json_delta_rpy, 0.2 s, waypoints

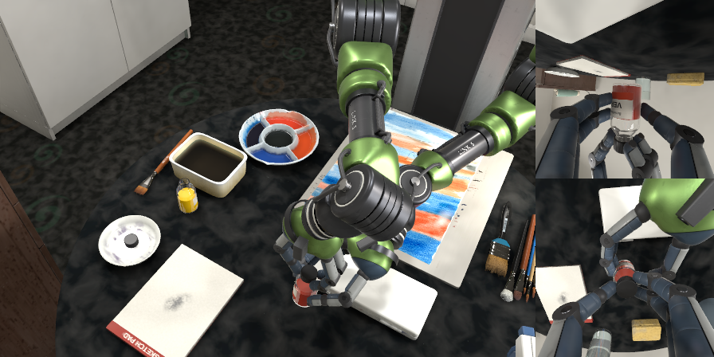R 662 1 143, 0 0 -100, -3 100 0, 20, tips 0 -19 145, 12 19 146, -12 18 146. L 656 4 96, 76 -55 -34, 59 81 0, 31, tips 0 26 145, 12 -22 146, -12 -22 145. Camera 1043 170 835, -56 -36 -75, -54 84 0

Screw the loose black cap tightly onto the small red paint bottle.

{"right": {"position": {"x": -0.1, "y": 0.0, "z": -0.2}, "grip": 0.20, "thumb": {"thumb_x": 0.0, "thumb_y": -3.5, "thumb_z": 0.0}, "index": {"index_x": 0.0, "index_y": 3.5, "index_z": 0.0}, "middle": {"middle_x": 0.0, "middle_y": 3.5, "middle_z": 0.0}}, "left": {"position": {"x": -0.1, "y": -0.2, "z": 0.5}, "rotation": {"roll": 0.0, "pitch": -0.1, "yaw": 0.0}, "grip": 0.13, "thumb": {"thumb_x": 0.0, "thumb_y": -35.0, "thumb_z": -16.0}, "index": {"index_x": 0.0, "index_y": 29.3, "index_z": -12.7}, "middle": {"middle_x": 0.0, "middle_y": 29.3, "middle_z": -13.9}}}
